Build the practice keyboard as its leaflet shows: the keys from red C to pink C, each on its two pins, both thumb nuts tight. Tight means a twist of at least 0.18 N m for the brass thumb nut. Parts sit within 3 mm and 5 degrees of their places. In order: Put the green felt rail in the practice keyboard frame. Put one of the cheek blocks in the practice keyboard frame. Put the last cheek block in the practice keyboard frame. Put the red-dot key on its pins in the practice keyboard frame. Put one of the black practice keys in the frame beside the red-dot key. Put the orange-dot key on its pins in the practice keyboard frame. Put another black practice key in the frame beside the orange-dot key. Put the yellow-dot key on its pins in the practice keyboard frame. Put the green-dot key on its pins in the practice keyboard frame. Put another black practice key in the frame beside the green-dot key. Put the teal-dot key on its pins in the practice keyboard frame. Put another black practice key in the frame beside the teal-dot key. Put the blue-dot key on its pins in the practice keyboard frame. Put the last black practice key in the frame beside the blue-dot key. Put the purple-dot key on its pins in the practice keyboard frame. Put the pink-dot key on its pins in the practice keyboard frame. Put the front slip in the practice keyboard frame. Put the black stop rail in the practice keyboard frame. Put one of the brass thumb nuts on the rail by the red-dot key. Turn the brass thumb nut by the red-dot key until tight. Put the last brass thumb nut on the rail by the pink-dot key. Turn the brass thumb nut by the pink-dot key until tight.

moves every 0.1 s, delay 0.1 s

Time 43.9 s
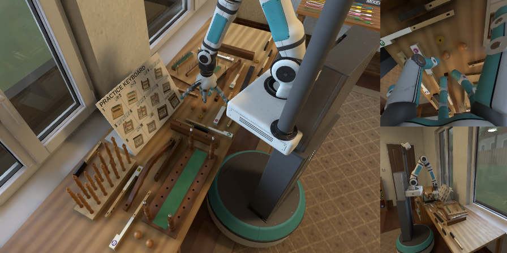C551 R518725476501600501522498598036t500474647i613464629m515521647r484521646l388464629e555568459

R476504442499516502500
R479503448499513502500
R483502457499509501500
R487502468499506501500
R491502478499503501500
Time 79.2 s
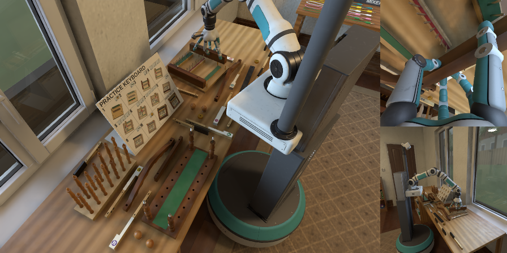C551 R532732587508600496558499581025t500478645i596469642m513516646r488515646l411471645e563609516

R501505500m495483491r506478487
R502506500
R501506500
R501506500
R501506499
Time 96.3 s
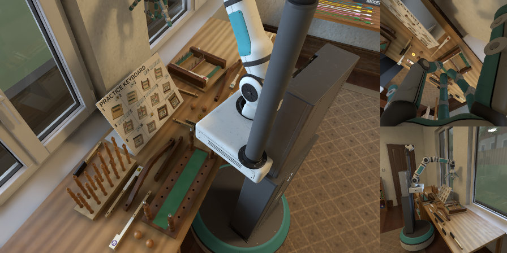C551 R464645528498600499559502581016t500484647i613463629m509513646r491513647l388464629e535571453

hold
hold
hold
hold
R499502490500495500500t500497500m502502500r498502500
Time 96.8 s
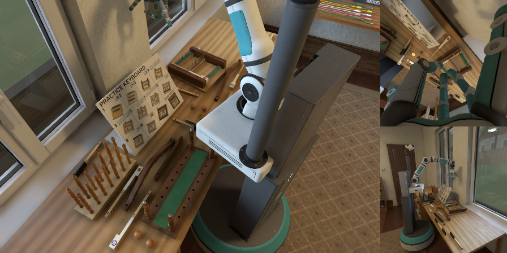C551 R463645527499600499559501581016t500484647i613463629m509513646r491513647l388464629e535571452

R495504479500489500500t500493500m504505500r496505500
R491507467500480500500t500493500m504506500r496506500
R488509459500472500500r497504500
R484510453500463500500
R482511450500456500500r499501500
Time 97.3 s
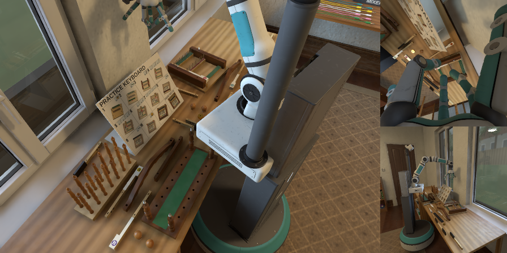C551 R458648512499600499528501596029t500477647i613463629m513519646r487518647l388464629e536567443

R481512451500453500500
R482511455500453500500
R483510458500453500500
R483510460500453501500
R482510462499453501500
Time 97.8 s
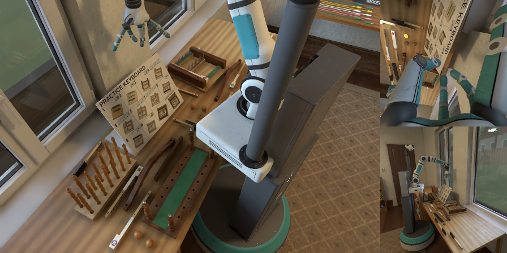C551 R447654487500600500444500583031t500477647i613463629m514519646r486519647l388464629e535565435

R481509464499453500500
R481509466500453500500
R481509467500453500500
R480509468499453500500
R479509469499453500500
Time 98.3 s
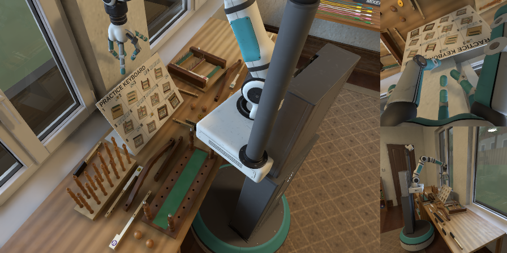C551 R435659468501600500400501508031t500477647i613463629m514519646r486519647l388464629e529566431

R478510470500453501500
R477510471500452501500
R476510471499452500500
R475510472499453500500
R474511473500453501500
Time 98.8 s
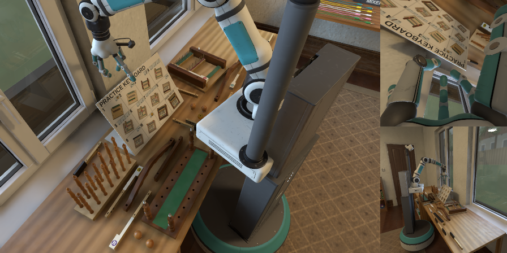C551 R422664452501600500431501427031t500477647i613463629m514519646r486519647l388464629e519571428

R473511473500453501500
R472511472500453501500
R471513471500453500500
R471515470500453500500
R470517468499453501500
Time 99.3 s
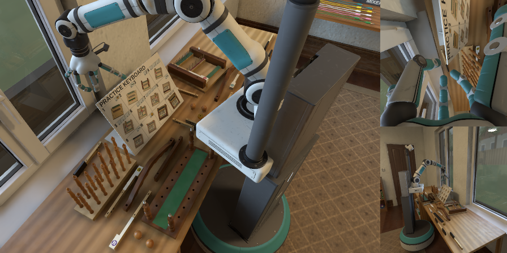C551 R407669438501600501504501400031t500477647i613463629m514519646r486519647l388464629e509579424

R471520465499453501500
R473526463500453501500
R481538465500455501500
R491549470499459501500
R498558480499472501500
